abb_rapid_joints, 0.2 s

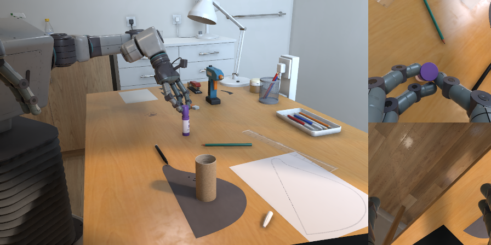R joints 133 55 -85 92 -78 110 129, 597 -276 233, 0 0 -100, 0 100 0, 126, tips 0 -75 146, 12 74 147, -12 74 147. L joints 111 77 -86 137 66 -68 157, 640 267 94, 53 -16 -83, -2 -98 18, 4, tips 0 13 145, 12 -18 146, -12 2 140. Torso joints 69. Camera 1086 -519 390, -46 81 -36, 88 48 -3
T_ROB_R: MoveAbsJ [133.0,55.5,-85.3,91.6,-77.6,110.3,128.7], vmax, fine, tool0;
T_ROB_R: g_MoveTo 126.1;
T_ROB_R: Set_thumb [0.0,-74.9,145.6];
T_ROB_R: Set_index [11.5,73.6,146.7];
T_ROB_R: Set_middle [-11.5,73.6,146.7];
T_ROB_L: MoveAbsJ [110.7,76.7,-86.1,137.0,66.2,-67.8,156.9], vmax, fine, tool0;
T_ROB_L: g_MoveTo 4.1;
T_ROB_L: Set_thumb [0.0,13.4,145.4];
T_ROB_L: Set_index [11.5,-18.0,146.4];
T_ROB_L: Set_middle [-11.5,2.4,139.7];
Set_torso [69.1];

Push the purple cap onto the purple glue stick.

T_ROB_L: g_MoveTo 0.0;
T_ROB_L: Set_thumb [0.0,-5.2,137.2];
T_ROB_L: Set_index [11.5,10.2,132.3];
T_ROB_L: Set_middle [-11.5,1.8,139.3];
